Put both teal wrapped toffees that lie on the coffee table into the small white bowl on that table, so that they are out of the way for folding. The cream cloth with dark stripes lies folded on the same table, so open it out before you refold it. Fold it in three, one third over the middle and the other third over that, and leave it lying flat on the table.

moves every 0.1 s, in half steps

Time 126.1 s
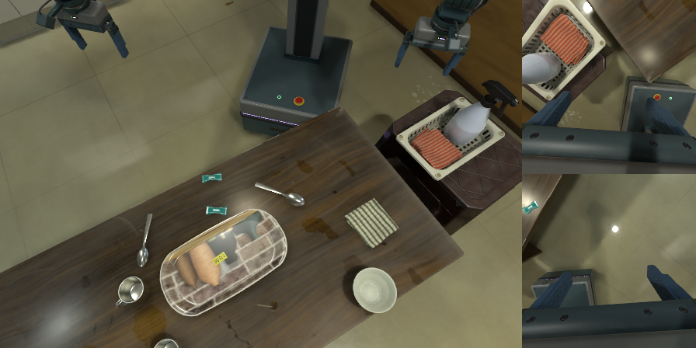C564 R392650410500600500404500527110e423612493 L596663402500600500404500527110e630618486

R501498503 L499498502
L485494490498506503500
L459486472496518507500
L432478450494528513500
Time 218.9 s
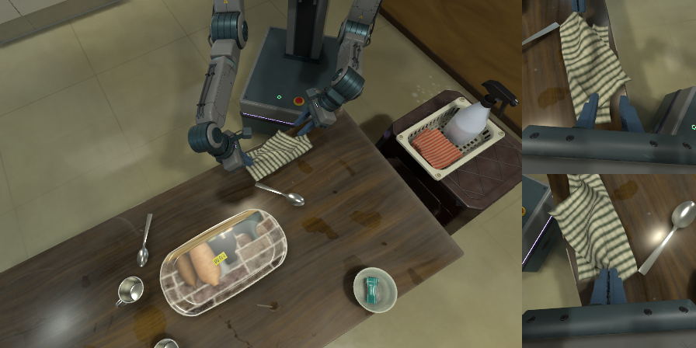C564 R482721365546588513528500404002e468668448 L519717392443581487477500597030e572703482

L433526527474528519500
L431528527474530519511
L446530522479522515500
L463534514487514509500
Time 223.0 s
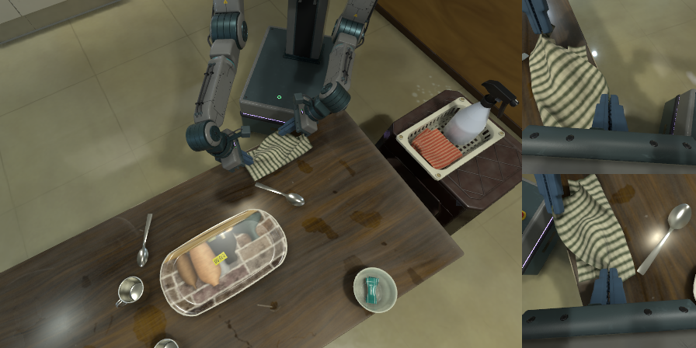C564 R483718365550586512525499403002e468669448 L506723394431572494495503600002e567702483

R511412493503524476500 L527384484503506502500
R514410490504526474500 L529378480503506502500
R516410489504526474500 L532378480503508502500
R522414483504526474500 L539382472503508502500
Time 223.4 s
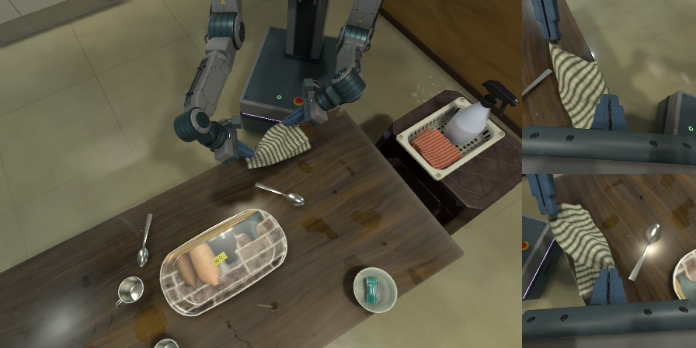C564 R485703363562578506510499401002e466670449 L511703391430571498498501600002e571701472

R531418477503524476500 L548390462502508501500
R541426472502516482500 L561406449502508501500
R549434467 L573422437502508501500
R555446462 L581440428502506501500
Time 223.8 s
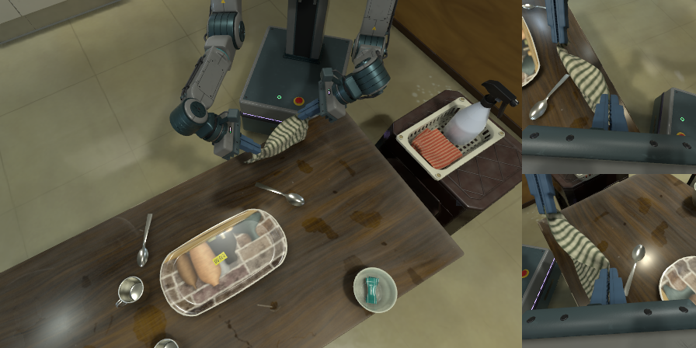C564 R491691359571571500499500400002e467667447 L520687383429571502503500600002e581697455

R559454459 L587452422500506500500
R563460457 L588458421500506500500
R563462457 L589460419500506500500
R564462455 L589460419500506500500
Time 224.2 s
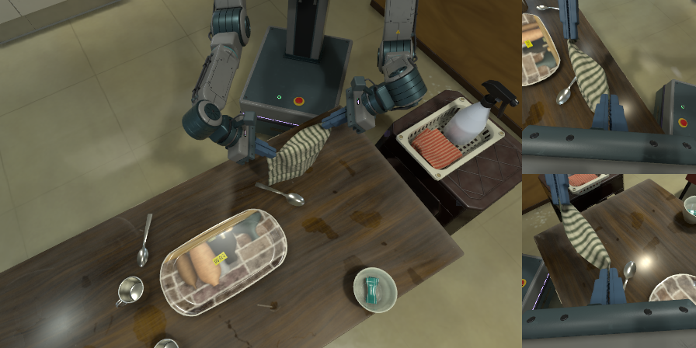C564 R501684351571570500500500400002e471659441 L535679370430571505507500600002e597688440

R561464456 L585460421500506500500
R554468463 L572466434
R539474472 L555472450498504499500
R523482486 L532482473
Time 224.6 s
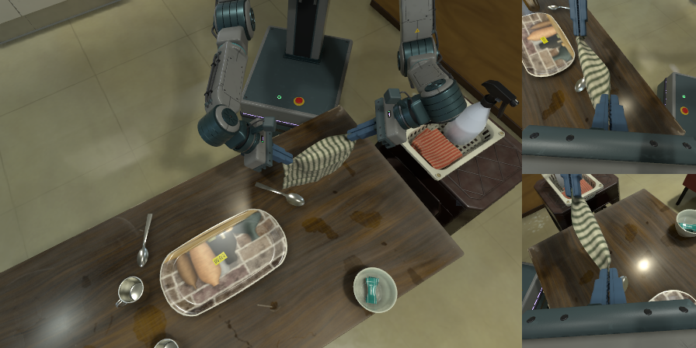C564 R511679344571570500500500400002e475649435 L549674358430571507510500600002e607679430

hold
L503496499
R499498502500502500500
hold
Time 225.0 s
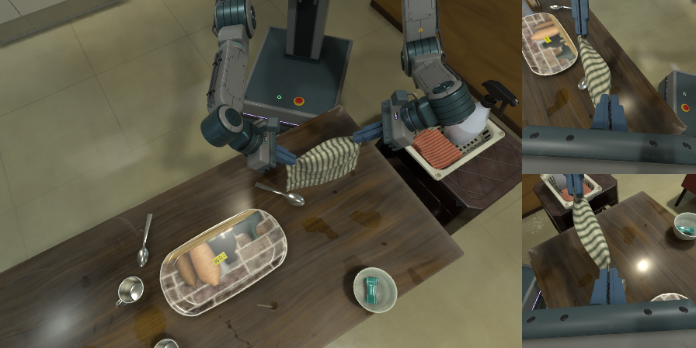C564 R512678343571570499499500400002e476647434 L550673356430571507510500599002e608678429

hold
hold
hold
hold
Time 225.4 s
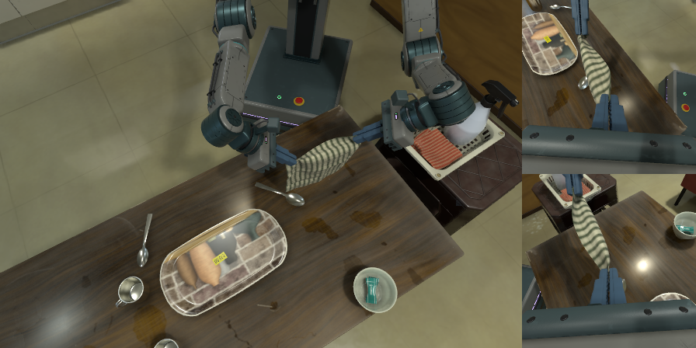C564 R512678343571571499499500400002e476648434 L550673356430571507510500599002e608678429

R498496503
hold
hold
R498496503
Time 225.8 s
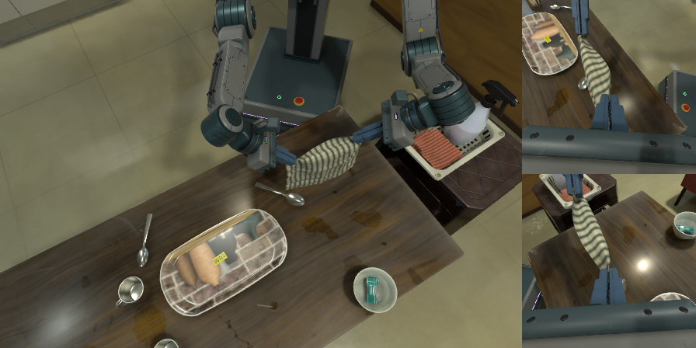C564 R512678343571571499499500400002e476648434 L550673356430571507510500599002e608678429

hold
hold
hold
hold
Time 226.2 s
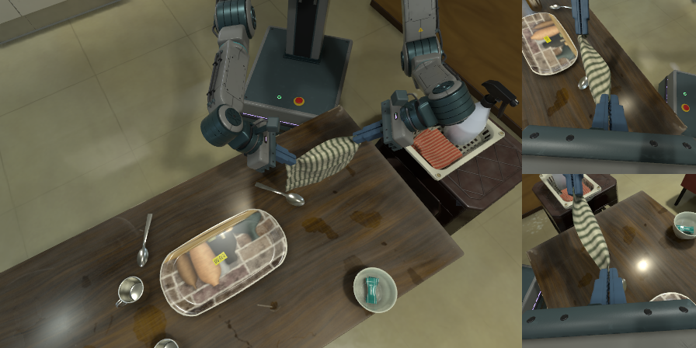C564 R512678343571571499499500400002e476648434 L550673356430571507510500599002e608678429

hold
hold
hold
hold
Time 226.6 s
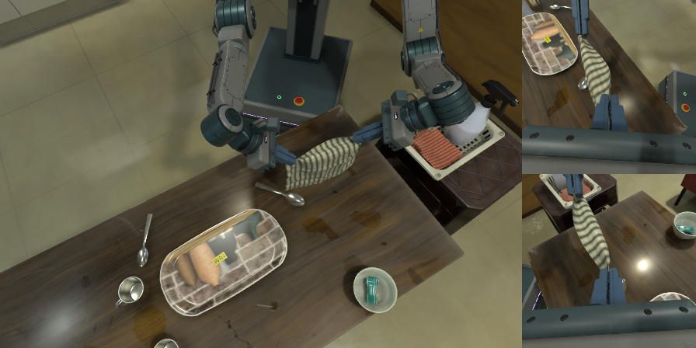C564 R512678343571571499499500400002e476648434 L550673356430571507510500599002e608678429

hold
hold
hold
hold
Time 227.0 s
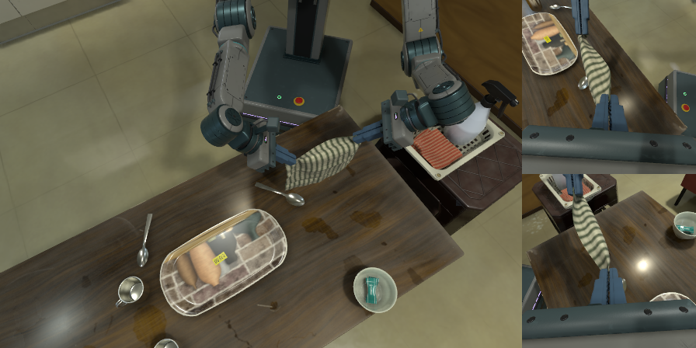C564 R512678343571571499499500400002e476648434 L550673356430571507510500599002e608678429

hold
hold
hold
hold
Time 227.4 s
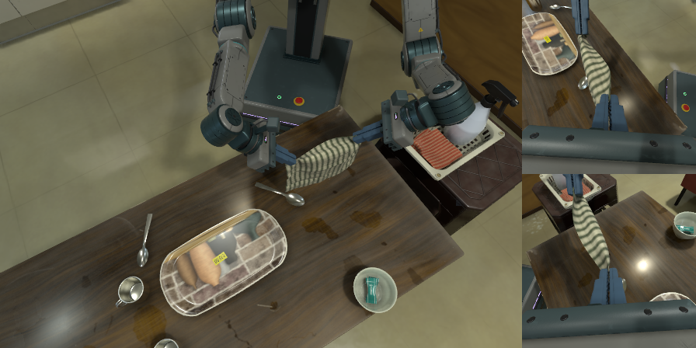C564 R512678343571571499499500400002e476648434 L550673356430571507510500599002e608678429

hold
hold
hold
hold
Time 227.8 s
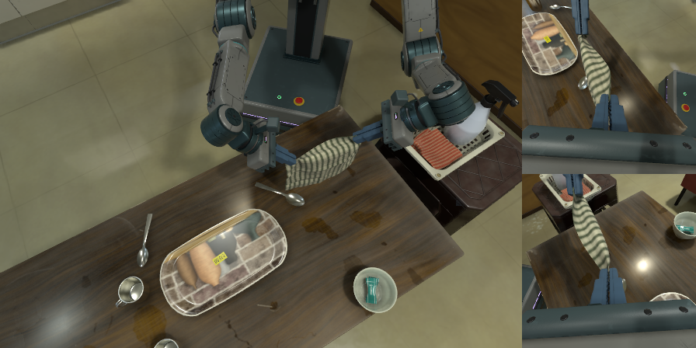C564 R512678343571571499499500400002e476648434 L550673356430571507510500599002e608678429

hold
hold
hold
R491516525499496494500 L491518525500504500500
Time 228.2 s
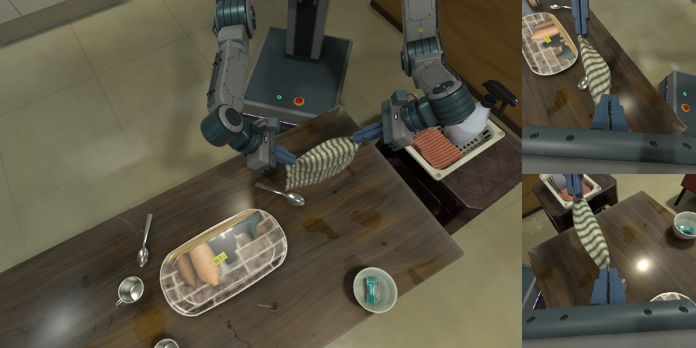C564 R512678343571570499499500400002e476648434 L550673356430571507510500599002e608678429

R484538547498492492500 L483540549500508500500
R478560564499488490500 L479562567500514500500
R479566567500486493500 L477568573500518500500
R481568568502488494500 L479574574499518497500
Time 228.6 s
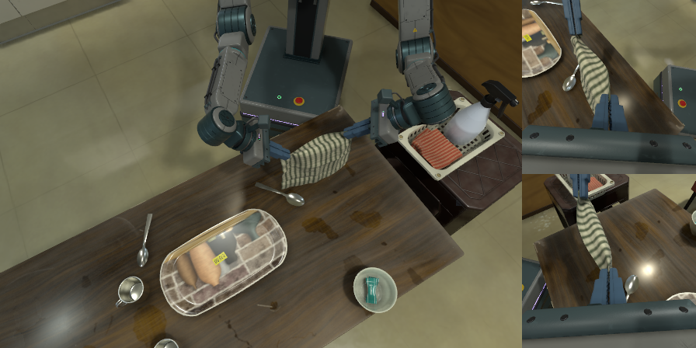C564 R509688353574567504505499400002e475658440 L547683366431571513518500598002e607684436

R481568568 L478576576500516496500
R479568570500498496500 L478574576499514494500
R478568569500500496500 L475574577499512494500
R478568569500500496500 L476574575497512493500
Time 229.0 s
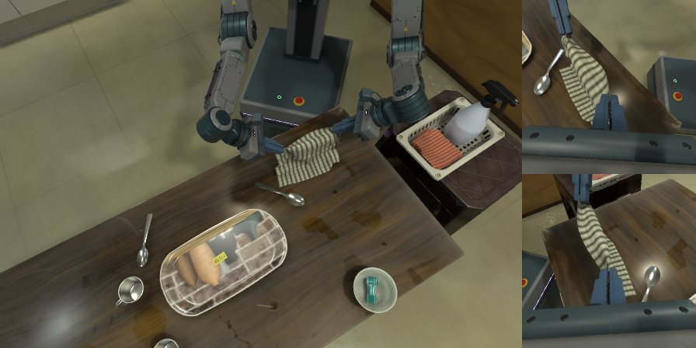C564 R505700364576565505507500400002e475671450 L543697379434573517526500597002e604691447

R479568567 L476576575499512494500
R482568566 L479574574499512494500
R480568565 L479576574499512494500
R479568567 L476574575498510492500
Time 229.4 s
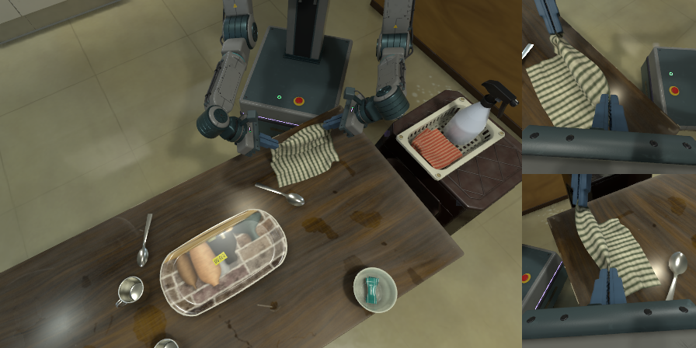C564 R502712375576565505507500400002e475681461 L539710391438575521532500595002e600698460

R478568569 L476574575496510491500
R479566570 L475574577495506485500
R478562572 L478570576494504484500
R479552567 L477560573494500487500
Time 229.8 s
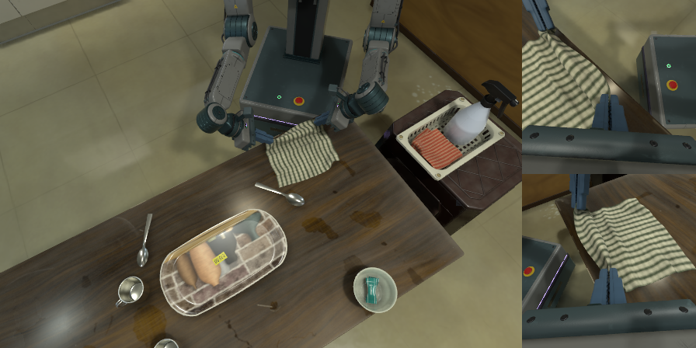C564 R498723387576564505507500400002e474689472 L535723404444580521536500593002e592702474

R480542561 L481546564
R489524540 L487528544
R493512522
hold
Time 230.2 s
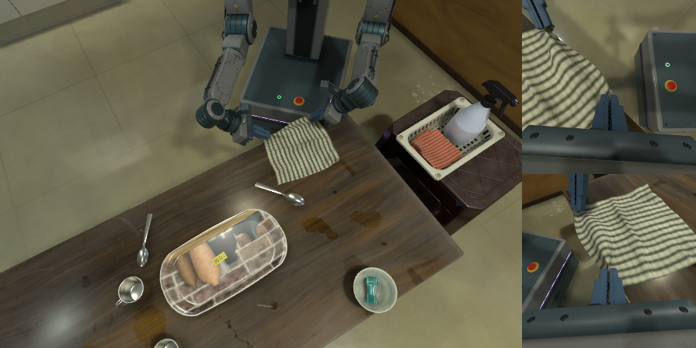C564 R496728394576564505507500400002e474693479 L533728411446582520535501594002e588704484

hold
hold
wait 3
R501498498 L502498501
hold
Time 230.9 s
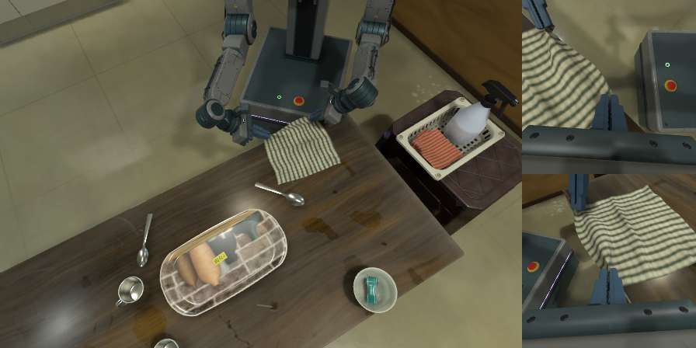C564 R496728393576564505507500400002e474693479 L533728411446582520535500594002e588704484

hold
L500498500
R500496500
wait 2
R502484497500496500500 L503482495500486500500
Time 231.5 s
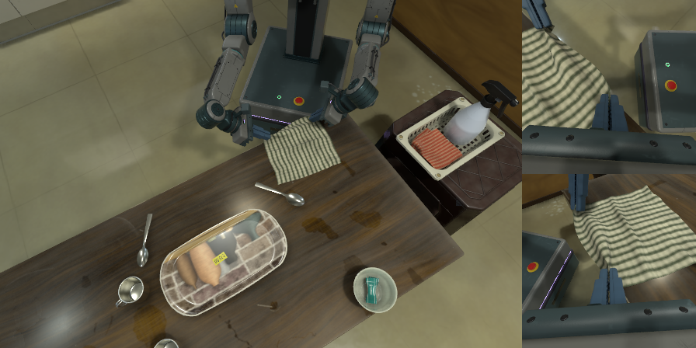C564 R497728393576564505507500400002e474693479 L533728410446582520535500594002e588704484

R503472492500494500500 L506466487501472498500
R505466489500492500500 L508460479501460498500
R506470487500492500500 L508462477499456497500
R505476484500492500500 L507470474499454497500
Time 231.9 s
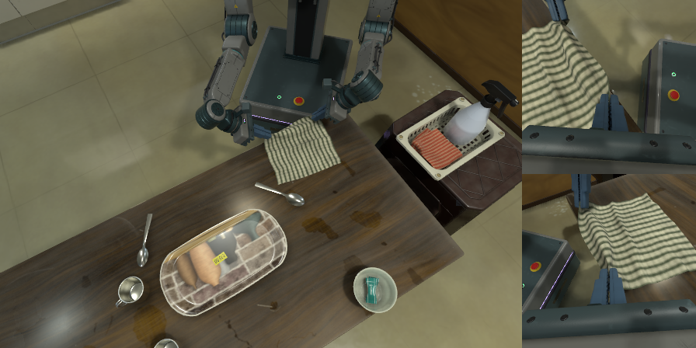C564 R497724391576564508511500401002e474691475 L534723408444582510517500599002e590704485

R505480484500490500500 L507476474500454496500
R507484485500490500500 L509482475500454496500
R507484485498492499500 L509484475500456496500
R507488485500492500500 L510488473499454494500
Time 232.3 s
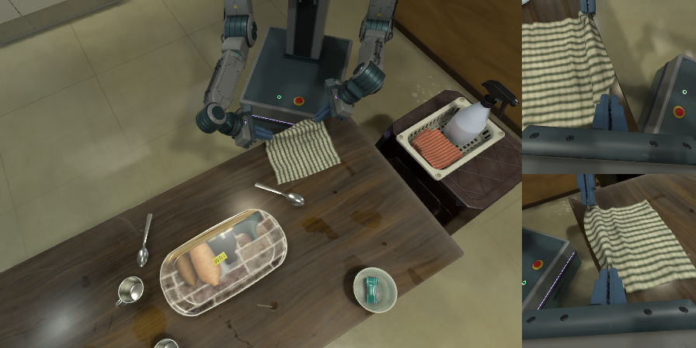C564 R498721389576564513517500401002e474688471 L536720403445584495490499599002e591704487

R505492484500492500500 L510490473499454494500
R506496483 L510496473502454494500
R505500484499496502500 L510502473502454494500
R505504484499496502500 L510508473504454493500
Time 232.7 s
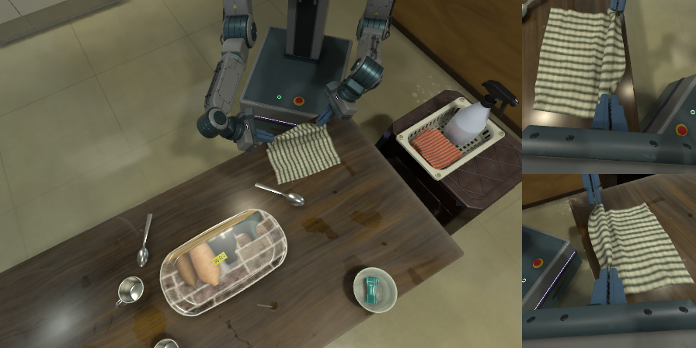C564 R500720386575564516520500402002e474685466 L537719398452585481464500593002e588704489

R505508484499496502500 L509510475503454492500
R505510484499496502500 L511514476504454493500
R504512486 L509516478502454494500
R506516487498498503500 L511520476502456497500
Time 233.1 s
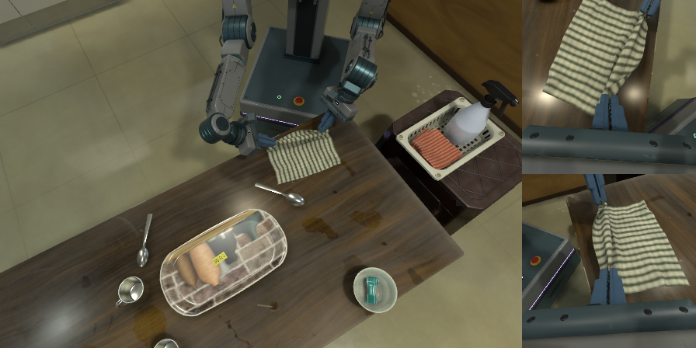C564 R501723383574565517522500403002e474683463 L539721394461588472440499580002e583704491

R507520485 L511526476500456496500
R505520484 L509528478501458498500
R505520489500500504500 L509526482501464498500
R502512494 L507516488500476500500
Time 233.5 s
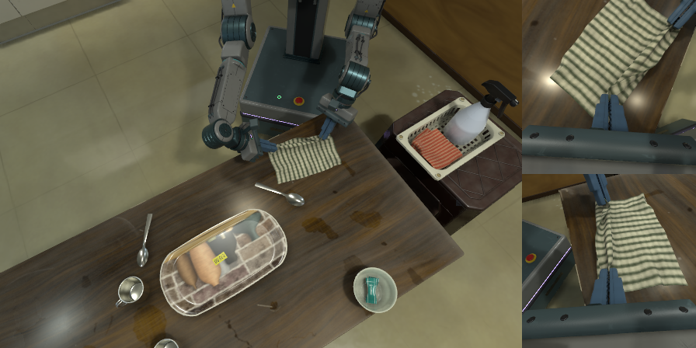C564 R502726380573566517523500403002e473681460 L541726390470588464422499563002e579704493

L503506495498488499500
hold
hold
hold
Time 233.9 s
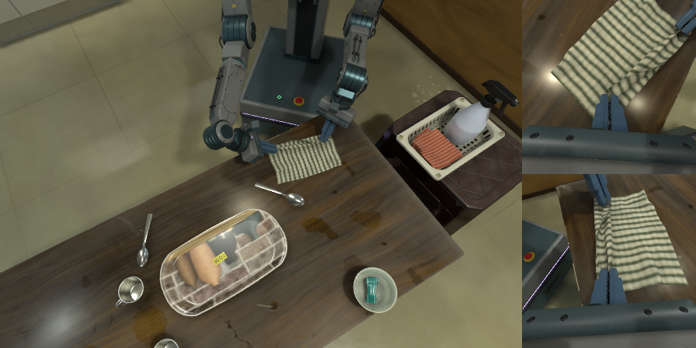C564 R502727380572567517523500403002e474680460 L541727389472588462419500559002e578704494

R497488505500502496500 L497482508498514503500
R496480510502504494500 L495468516494528506500
R493474515501508491500 L492456523491538506500
R494474517501508491500 L491456530491542506500
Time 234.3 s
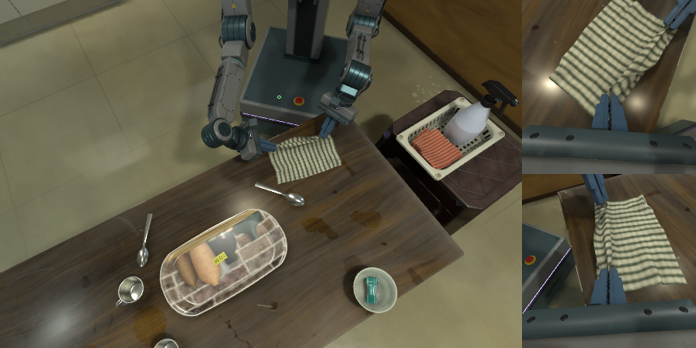C564 R501725381574565516521500402002e473682462 L540724391466587464427500568002e581704494

R493478519503510492500 L490462531493544507500
R492480521502508494500 L488470535495546508500
R491486525502508494500 L485478538496546510500
R490488527500508496500 L485484543495546508500
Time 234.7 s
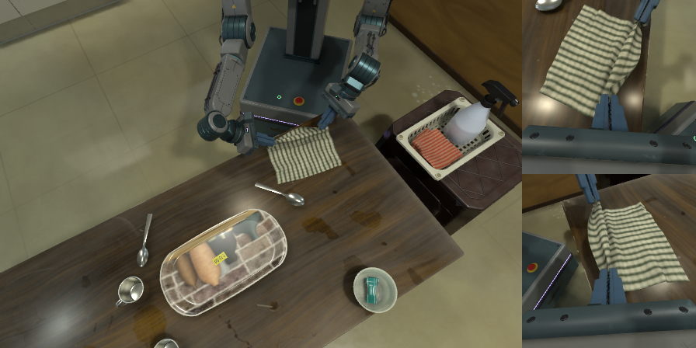C564 R500722384578562512515500401002e473686467 L538718396453583471447500585002e588704493

R489494529499508494500 L484492544493544507500
R489498529494508494500 L483498546490544505500
R490508531489508491500 L483510546485542502500
R490512531485506490500 L484518547479538499500
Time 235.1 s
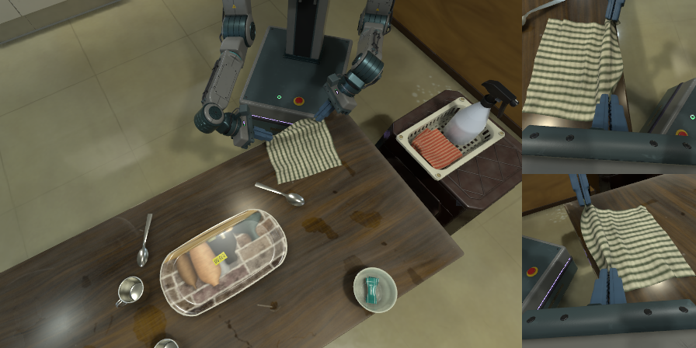C564 R498722389580559507511497401002e472690474 L535718403444580480471504596002e591704496

R488518530483506489500 L486524545477534499500
R490516527484504492500 L487522539479530499500
R494512517488504493500 L491514525486520500500
hold
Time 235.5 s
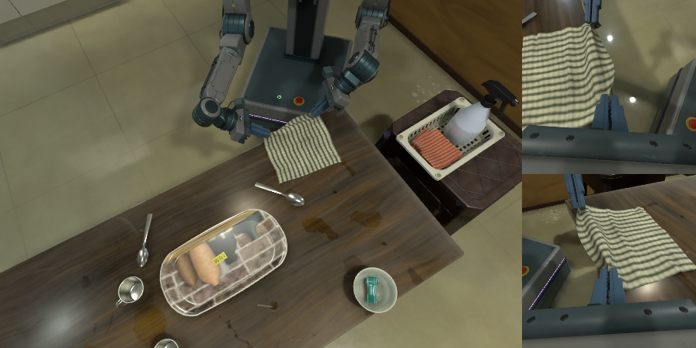C564 R497725393583555499507487401002e471694482 L533722410441578481488515598002e590704504

hold
hold
hold
R501496498510502504500 L502498497511494505500
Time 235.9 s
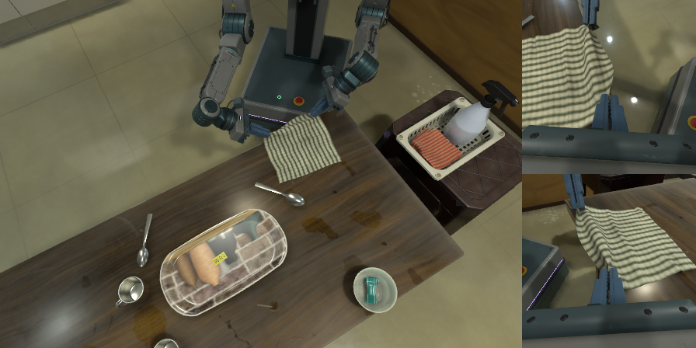C564 R496725393584555498507487401002e471695483 L533722410441578481489516598002e590704505

R502494494518504505500 L504496490524490511500
R505494489527506505500 L507496485534484514500
R505494489529506507500 L507496485539484517500
R505494489529506507500 L507496485539482517500
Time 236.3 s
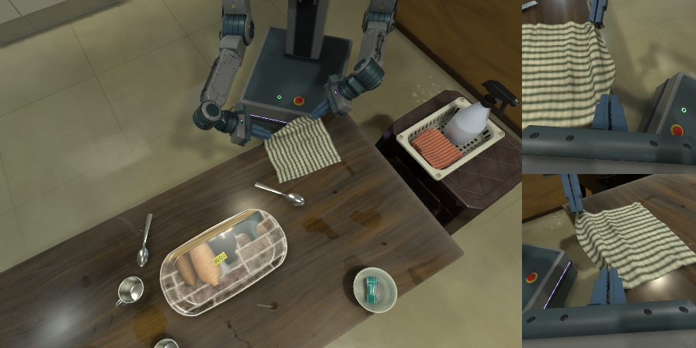C564 R497725392582557504504502400002e471693479 L534722408435576490480496598002e595704498

R502494489529506507500 L507494485539482517500
R503494488529508507500 L507496485538482515500
R503494488528508508500 L506496483539482513500
R505494489528506508500 L506496483540482508500
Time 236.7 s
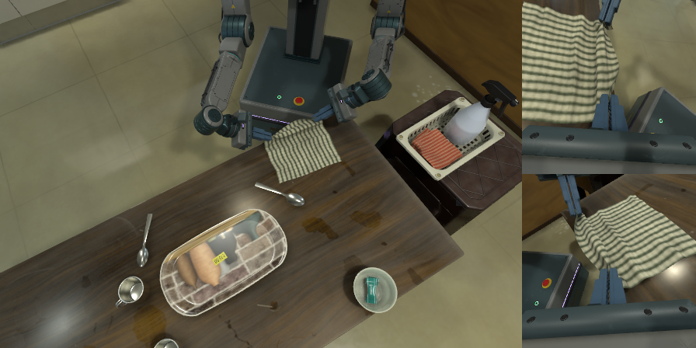C564 R498724390580559511499519402002e471690473 L535722405430571499471472592002e601703490

R505494489528506508500 L506496483541482507500
R505496489530506509500 L508498484541482507500
R503498488530506509500 L508500484541482507500
R504498486529506511500 L507500481540480504500
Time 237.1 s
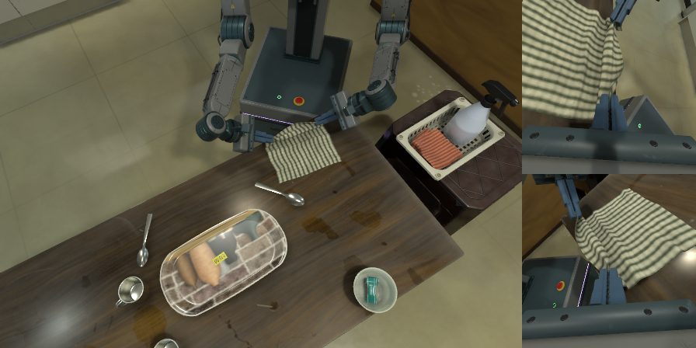C564 R499724387577561518495535407002e472686467 L536722402426567508464450579002e604702483

R504500486529506511500 L508502479541482502500
R506500483532506513500 L509504478540484500500
R507502481534506514500 L509506475542486498500
R507502478534506514500 L510508473541486495500
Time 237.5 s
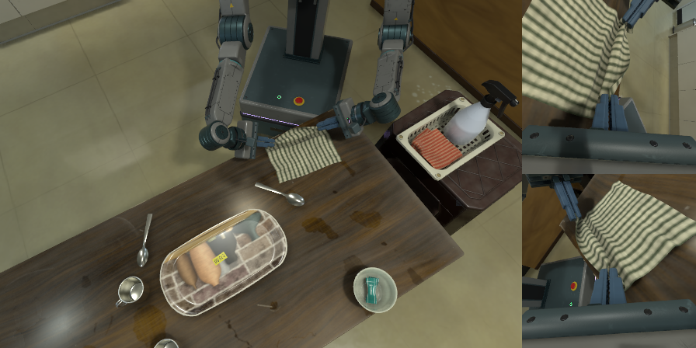C564 R500725384573562528488552415002e472680459 L538723398425564517457433561002e605701476

R505504482530506512500 L509508475536488495500
R503502488521504508500 L508504484524492496500
L504500493513496499500
hold
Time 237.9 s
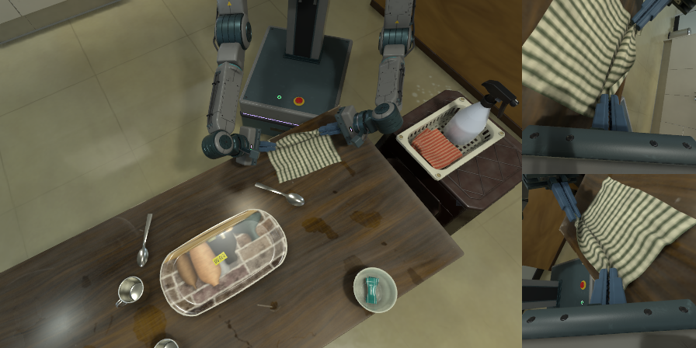C564 R501725382571562533484560422002e471673452 L539724395425562523453426549002e604700469

hold
hold
R502492494 L500492496
R504486486 L504486490
R507484478 L505484484
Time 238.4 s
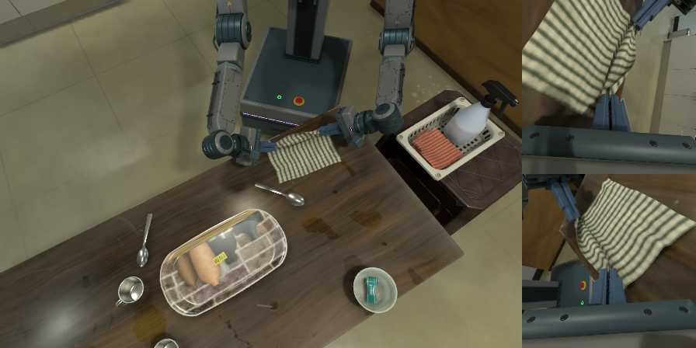C564 R501725381571562533484560422002e471672451 L539723394425562523453426549002e604699469

R508488477500500500516 L508488484
R505492484 L506492487
R503494492
hold
